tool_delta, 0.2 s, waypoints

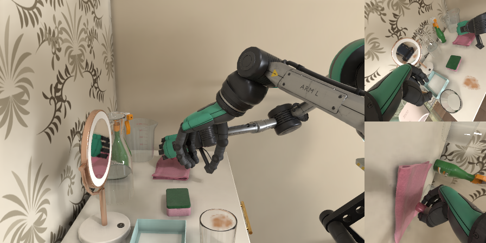R -33 426 1005, -9 47 88, -96 18 -20, 21, tips 16 27 125, 21 65 125, 4 62 125, -13 61 122, -28 61 109. L 44 248 546, 0 100 1, 87 1 -49, 26, tips 15 -26 124, 21 -67 125, 4 -67 125, -12 -68 122, -27 -69 109. Camera 472, 0 29 96, 100 0 0

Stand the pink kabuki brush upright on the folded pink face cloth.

R509501505500500500485t500518495i500490497m500495498r500498499l500500500 L500500500500500500499t500500500m500501500r500500500l499500500
